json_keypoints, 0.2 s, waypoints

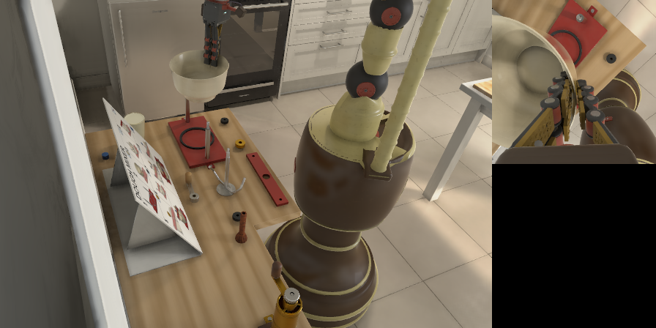R 524 -38 291, 5 15 -99, -34 -93 -16, 7. Base. Camera 344 1164 912, 3 -75 -66, -99 -10 7
{"arm": {"points": [517.9, -55.8, 409.9, 528.5, -25.7, 293.4, 519.5, -50.5, 289.3]}, "base": [0.0, 0.0, 0.000]}

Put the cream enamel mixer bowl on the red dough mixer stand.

{"arm": {"points": [520.4, -68.9, 356.2, 530.4, -41.7, 239.4, 523.6, -60.4, 236.2]}, "base": [0.0, 0.1, 0.000]}
